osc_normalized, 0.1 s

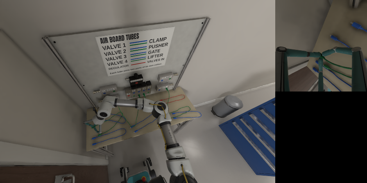R 552 252 46, 2 55 -84, -13 -83 -54, 8, tips 0 -8 166, 10 4 166, -11 5 167. Base. Head -16 53. Camera 217 -24 867, 57 -17 -80, -28 -96 0

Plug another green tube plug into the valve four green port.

[-0.024, -0.061, 0.077, 0.014, 0.049, -0.099, 1.00, 0.000, 0.000, 0.000, 0.000, 0.000, 0.000, 0.000, 0.000, 0.000, 0.000, 0.000, 0.000, 0.000, 0.000]
